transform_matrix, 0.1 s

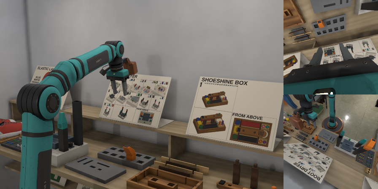R 702 -111 1162, 19 -7 -98, 33 94 0, 55. Camera -791 -626 1461, 95 25 -19, 26 -97 0
matrix: -0.925 0.328 0.193 0.702 0.322 0.945 -0.065 -0.111 -0.204 0.002 -0.979 1.162; gripper: 0.055

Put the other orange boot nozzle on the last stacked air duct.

matrix: -0.924 0.329 0.193 0.694 0.322 0.944 -0.071 -0.138 -0.205 -0.004 -0.979 1.135
